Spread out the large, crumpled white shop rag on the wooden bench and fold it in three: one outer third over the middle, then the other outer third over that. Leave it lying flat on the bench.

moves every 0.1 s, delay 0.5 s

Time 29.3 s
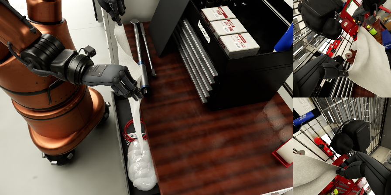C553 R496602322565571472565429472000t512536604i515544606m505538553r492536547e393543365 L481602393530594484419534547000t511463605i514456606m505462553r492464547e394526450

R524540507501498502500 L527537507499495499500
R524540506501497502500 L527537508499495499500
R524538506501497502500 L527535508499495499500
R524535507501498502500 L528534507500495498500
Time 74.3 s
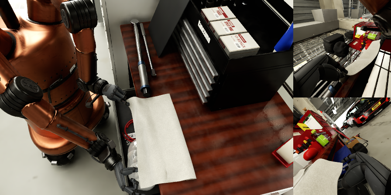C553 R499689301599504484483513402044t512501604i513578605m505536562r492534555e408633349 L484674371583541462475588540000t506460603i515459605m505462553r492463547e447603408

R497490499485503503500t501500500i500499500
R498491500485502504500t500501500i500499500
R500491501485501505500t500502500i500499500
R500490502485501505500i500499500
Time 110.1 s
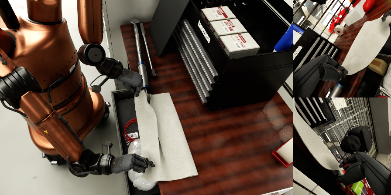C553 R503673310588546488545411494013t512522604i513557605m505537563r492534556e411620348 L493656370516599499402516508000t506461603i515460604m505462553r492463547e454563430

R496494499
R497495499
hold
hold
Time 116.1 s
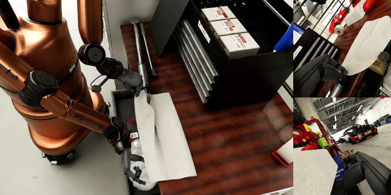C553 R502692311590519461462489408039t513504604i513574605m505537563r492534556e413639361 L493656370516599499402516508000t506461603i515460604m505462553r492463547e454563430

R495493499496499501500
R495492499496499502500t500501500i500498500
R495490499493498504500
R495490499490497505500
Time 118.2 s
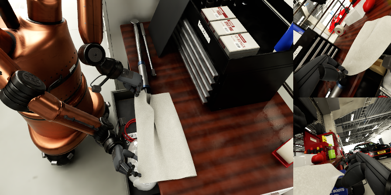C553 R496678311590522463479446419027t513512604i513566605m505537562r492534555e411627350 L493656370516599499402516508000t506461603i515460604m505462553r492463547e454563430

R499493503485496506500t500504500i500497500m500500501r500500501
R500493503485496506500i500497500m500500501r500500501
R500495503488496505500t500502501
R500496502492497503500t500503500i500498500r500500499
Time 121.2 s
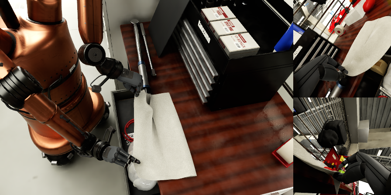C553 R493672314592523467510407464009t513524605i513554605m505537563r492534555e411621348 L493656370516599499402516508000t506461603i515460604m505462553r492463547e454563430

Rt500505499i500499500m500500499
R501501501t501509498i501495499m500500498r500500499
Rt500504500i500497501m500500499r500500501
R501501502t500503500i500498501r500500501
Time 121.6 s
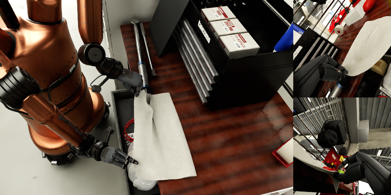C553 R492672313592523467510407464009t513524605i513554605m505537563r492534555e411621348 L493656370516599499402516508000t506461603i515460604m505462553r492463547e454563430

R500501502i500497501m500500501
R500502501t500503499i501496499
R499502500t500508498i501492497m500500499r500500498
R499502501t500503500i501495500m500500501r500500499
Ri500498501
Rt500502501i501496500m500500501r500500501
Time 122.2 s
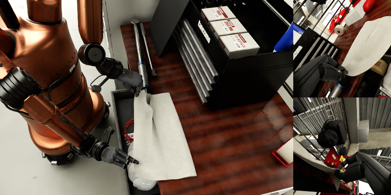C553 R492673314592523467510407464001t513530604i513551606m505537562r492534556e411622348 L493656370516599499402516508000t506461603i515460604m505462553r492463547e454563430

Rt500504500i501494499
Rt500505500
Rt500507499i501493498
Rt500506499i500495499
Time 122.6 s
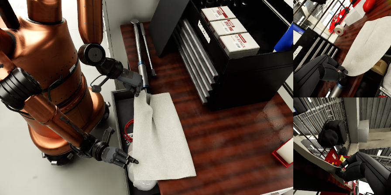C553 R492674314592523467510407464000t513533604i514546606m505536563r492534555e411623348 L493656370516599499402516508000t506461603i515460604m505462553r492463547e454563430

Rt500510496i501489496m500500498r500500499
Rt501515494i502484494m500500497r500500497
Rt502517493i503483493
Rm500500497r500500498
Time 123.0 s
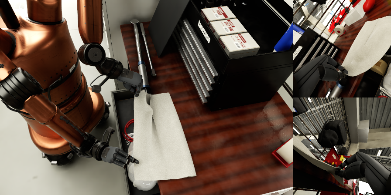C553 R492674314592523467510407464000t513533606i514546606m505536563r492534555e411623348 L493656370516599499402516508000t506461603i515460604m505462553r492463547e454563430

Rr500500498
Rt501517494m500500497r500500498
Rr500500498
Rm500500497r500500498
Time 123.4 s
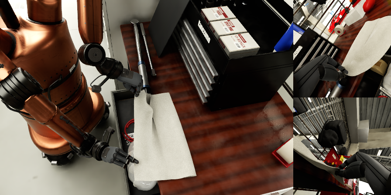C553 R492674314592523467510407464000t513533605i514544606m505537561r492534553e411623348 L493656370516599499402516508000t506461603i515460604m505462553r492463547e454563430

Rr500500498
R500499500m500500498r500501498
R501497500499500502500m500500498 L499499500
R502494500497499506500m500501498r500501499 L497499500
R503489499494499511500r500501499 L496499501
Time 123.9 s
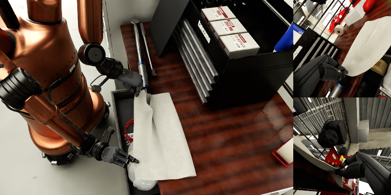C553 R492674314592523467510407464000t513534605i515545606m505537556r492534550e411623348 L493656370516599499402516508000t506461603i515460604m505462553r492463547e454563430

R504485499492499514500 L496499502
R505483499491499515500r500501499 L495499502
R506482499491499516500 L495499501
R507483500492499516500 L497499502500500501500
R508483500492499516500 L498498503500500502500
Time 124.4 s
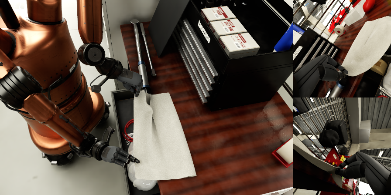C553 R493672314589530466519407468000t513534605i515545606m505537553r492535548e412617347 L492656370516599499402516508000t506461603i515460604m505462553r492463547e454563430

R510484500491499516500 L500498503500499503500
R512484500491500516500 L501497503500499503500
R514485501491500516500 L503497503500499504500
R514485501491499517500e506474517 L504496504500499505500
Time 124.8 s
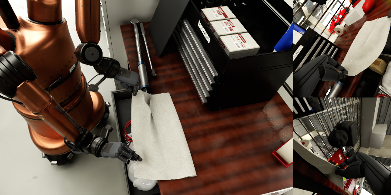C553 R495666313582543464539410480000t513534605i515545606m505538553r492536547e414601348 L491656371516599499402516508000t506461603i515460604m505462553r492463547e453562430

R516487502491499517500 L507495504501499505500
R517489502492499516500 L509494504501499506500
R514492502493499513500 L509496503500499506500
R510494502495500509500 L507496502500499504500
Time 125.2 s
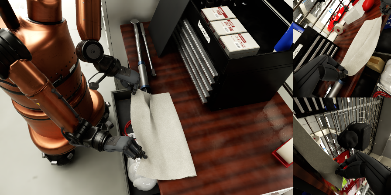C553 R500660313570557458560420491000t513534605i515545606m505538553r492536547e415588352 L491655372511599500401511507000t506461603i515460604m505462553r492463547e454561432

R505496501497500505500 L504497502500499502500
hold
hold
R500500500
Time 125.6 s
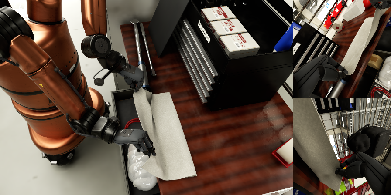C553 R507655313555567450579438503000t513534605i515545606m505538553r492536547e418581359 L494653374502600500400502506000t506461603i515460604m505462553r492463547e456561436

hold
hold
hold
hold
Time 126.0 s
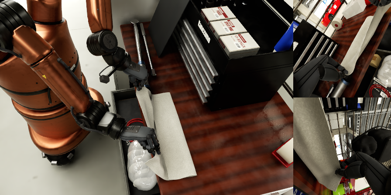C553 R508654313552568448581442504000t513534605i515545606m505538553r492536547e419580361 L495652374500600500400500505000t506461603i515460604m505462553r492463547e457561437

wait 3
R499500497 L499500497
R499500493 L498500495
R498501491 L498500494
R497501492501500499500 L497501494
R494502493501500497500 L494502495500501499500
R489504493502501496500 L491503495500502498500
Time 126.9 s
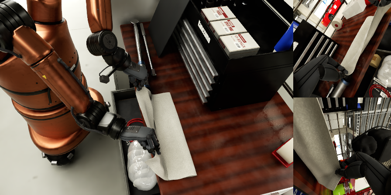C553 R508654313552568448581442504000t513534605i515545606m505538553r492536547e419580361 L495653374500600500400500505000t506461603i515460604m505462553r492463547e457561436

R486505494503501495500 L488504496500502498500
R485505494504500493500 L486505496500502497500
R484506495504500493500 L486506497500502497500
R485507496503500493500 L487507498500503498500
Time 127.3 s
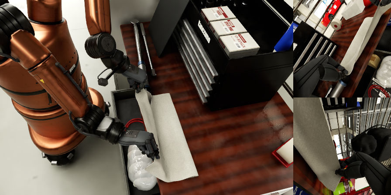C553 R506655309553568449580440503000t513534605i515545606m505538553r492536547e418581358 L493653371501600500400501506000t506461603i515460604m505462553r492463547e456562434

R488506497503500494500 L489507499500503498500
R490506497503500495500 L491506499500502498500
R494503498 L494503499
R497501499
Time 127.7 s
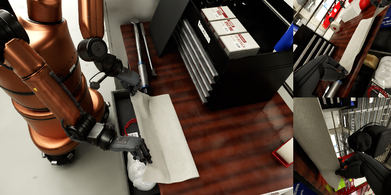C553 R500657307559566452574433500000t513534605i515545606m505538553r492536547e415583353 L488655369505600500400504508000t506461603i515460604m505462553r492463547e454562431

L499500500
hold
hold
hold
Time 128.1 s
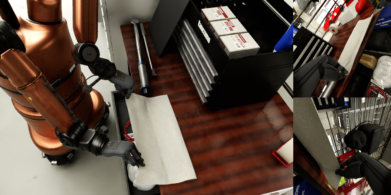C553 R496660306563563455569428497000t512534605i515545606m505538553r492536547e413586350 L484658368507600500401507512000t506461603i515460604m505462553r492463547e453562429

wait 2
R506495502498500504500 L506495502500500503500
R512490504496500508500 L512491503501499506500
R515487505495500510500 L514490503501499508500
R515488504494499511500 L514491503501500509500
R518489504494499512500 L516491503500499510500
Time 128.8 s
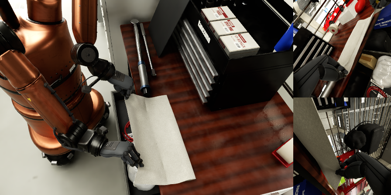C553 R496660306563563455570428497000t512535605i515544606m505538553r492536547e413585350 L484658368507600500401507512000t506461603i515460604m505462553r492463547e453562429

R521491505494500512500 L520493504501499510500
R524493506494500513500 L523495505501499511500
R525495507494499513500 L524497505501499511500
R525498507494499513500 L525500506501499511500
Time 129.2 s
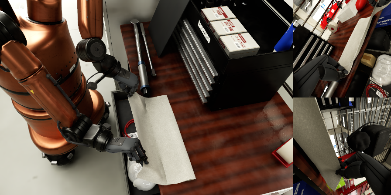C553 R501656308556567451578437502000t512535605i515544606m505538553r492536547e415580355 L489655369498600501401497511000t506461603i515460604m505462553r492463547e456562434

R525503507494500512500 L524504506501499511500
R524506506494500510500 L523508506501499509500
R522509506496499507500 L522510505501500507500
R519511505498500503500 L519512504501500505500
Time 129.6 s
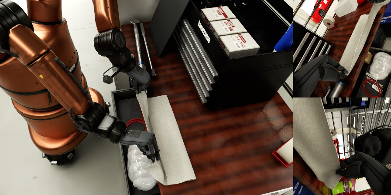C553 R511652310541572445589456508000t511535605i515544606m505538553r492536547e420580363 L499652371480598502402480509000t506461603i515460604m505462553r492463547e462567439

R515514504499500500500 L516514504500500503500
R514515504500500498500 L513515504500500502500
R511515503500500498500 L512514503
R508513502 L509512502
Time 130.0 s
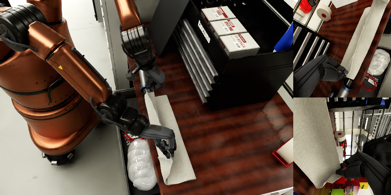C553 R520655312531573440595470512000t511535605i515544606m505538553r492536547e425590368 L508654373467594503406467507000t506461603i515460604m505462553r492463547e468577440

R505509501 L505510502
R502504500 L502505501
R501501500
L500500500
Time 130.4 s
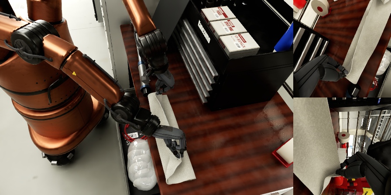C553 R527661314531573439595470512000t511535605i515544606m505538553r492536547e427604369 L515660375463593504408463507000t506461603i515460604m505462553r492463547e469585438

hold
hold
hold
R494494499 L494494500500492501500
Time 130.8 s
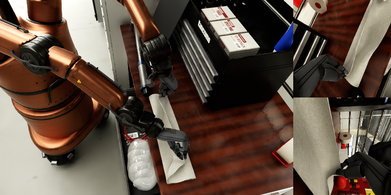C553 R529664314531573439595470512000t511535605i515544606m505538553r492536547e427610369 L517664376463593504407463507000t506461603i515460604m505462553r492463547e470588438

R489488497 L490489499499484501500
R487484497 L488486499499481501500
R487486498 L488487499500481502500
R488487497 L488488499500481502500
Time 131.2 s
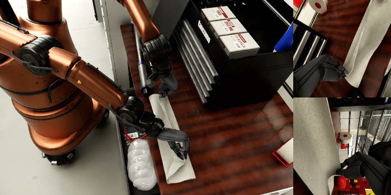C553 R529664314531573439595470512000t511535605i515544606m505538553r492536547e427610369 L517664376463593504407463507000t506461603i515460604m505462553r492463547e470588438

R488488497500500501500 L487489499500481501500
R487490497500500502500 L487490500500481501500
R487492497500500503500 L486492500500482502500
R487493496500500503500 L486493499499482501500
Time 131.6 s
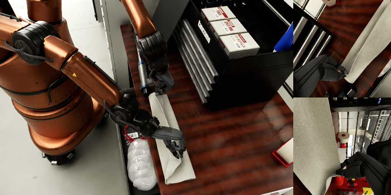C553 R524658313531573439594470512000t511535605i515544606m505538553r492536547e427596369 L512658374461592491410460480000t506461603i515461604m505462553r492463547e468583437

R486493496500500503500 L485493499499481501500
R486494496499500503500 L485494499500481502500
R487496496 L485496499500481502500
R488499496 L486499499500481501500
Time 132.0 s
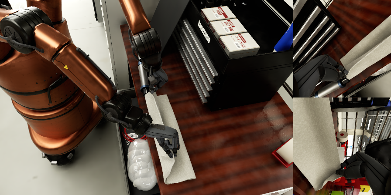C553 R519655312530573439595472513000t511535605i515544606m505538553r492536547e425586369 L507655374463591480419458459000t506461603i515461604m505462553r492463547e466578437

R488500496 L486500499499482501500e495493495
R489501496 L486501498499483501500
R490501496 L488501498500485501500
R493501497500500501500 L492501500500490501500
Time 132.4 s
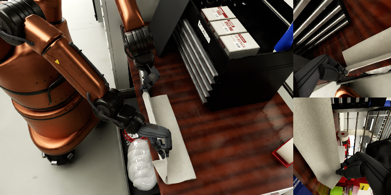C553 R512652311527574438596475513000t511535605i515544606m505538553r492536547e422580368 L500653372469590468437456436000t506462603i515461604m505462553r492463547e465574436

L496500500500495501500
R499500498
hold
L499500501500500500500
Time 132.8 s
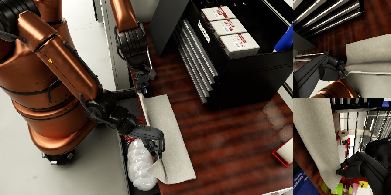C553 R508653310527574438596475513000t511535605i515544606m505538553r492536547e421577367 L495653371476589461454454424000t506462603i515461604m505462553r492463547e463572435

R500499499
L500499501
R502499499 L502499501
R509500502 L509499502
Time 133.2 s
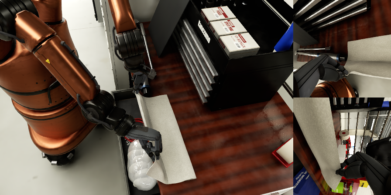C553 R507653309527574438596476513000t511535605i515544606m505538553r492536547e420576366 L494653371477589460458454422000t506462603i515461604m505462553r492463547e462572435

R517501504 L516500503
R521505505500501499500 L519505503
R520510505 L518510504
R519513505500500498500 L518514504
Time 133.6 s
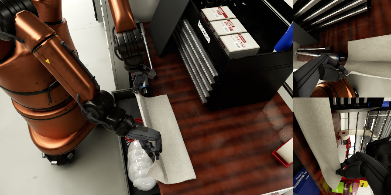C553 R508653309527574438596476513000t511535605i515544606m505538553r492536547e420576366 L494653371477589459458453422000t506462603i515461604m505462553r492463547e462572435

R518515504500499497500 L518515504
R517517504500500496500 L516516504
R516517504501500495500 L516516504
R515515504501500494500 L515515505
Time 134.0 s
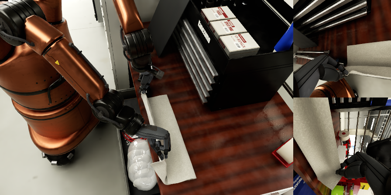C553 R516655311527574438596475512000t511535605i515544606m505538553r492536547e424584369 L501655373477589460458454422000t506462603i515461604m505462553r492463547e464577434

R513514503500500493500 L514514504
R512513503500500494500 L513513504
R510511503501500495500 L511511503
R506507501 L506507502
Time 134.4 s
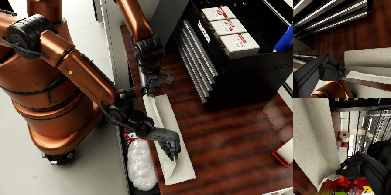C553 R524662313531573439595470512000t511535605i515544606m505538553r492536547e427598369 L509662374477589460458454422000t506462603i515461604m505462553r492463547e466585433

L502502501
hold
hold
hold
